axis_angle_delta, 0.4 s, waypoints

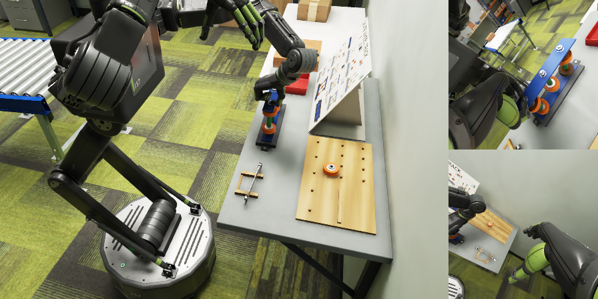R 405 -136 1282, 0 0 -100, 100 0 0, 96, tips 15 -12 123, 21 106 124, 4 106 125, -13 107 122, -28 104 102. L 456 128 944, 0 0 -100, 91 -42 0, 2, tips 18 -34 105, 19 -58 106, 6 -44 72, -10 -40 63, -21 -39 57. Base. Camera 595 -816 1599, -22 71 -67, 96 27 -3

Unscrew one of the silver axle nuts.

right position: 0.0 0.0 0.0
left position: 0.0 -0.1 0.0; rotation: 0.01 0.00 1.00 11.0; gripper: 0.0; thumb: 0.0 -0.7 -0.2; index: 0.1 0.6 -0.2; middle: 0.0 0.0 -0.5; ring: 0.0 0.0 -0.4; little: 0.1 0.0 -0.3
base: 0.0 0.0 0.0
